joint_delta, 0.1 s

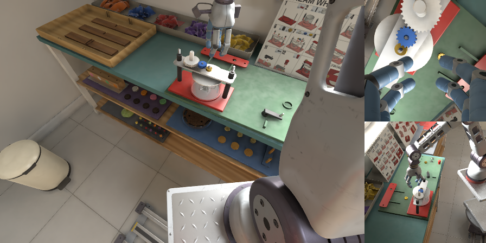R joints -2 24 103 0 54 0, 833 19 186, 0 0 -100, 100 3 0, 36, tips 18 -24 146, 18 28 146, -18 24 146, -18 -24 146. Torso joints 355. Head -5 56. Camera 301 184 534, 55 -5 -83, -9 -100 0

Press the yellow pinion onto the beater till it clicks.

R529551454496490433499t500500500i500498500m500501500r500499500
